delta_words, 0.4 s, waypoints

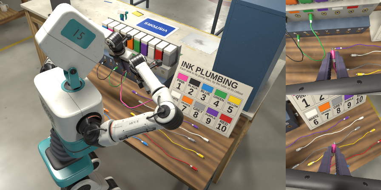R 93 852 881, 36 93 11, 28 0 -96, 13. L -64 863 1131, 20 93 31, 84 0 -54, 13. Base. Camera 1071, 2 69 73, 100 -3 0

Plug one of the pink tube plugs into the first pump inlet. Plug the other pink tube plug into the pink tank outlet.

R right 1 away 1 tipaway 0 close 12 L left 1 tipaway 0 close 13 B500500569
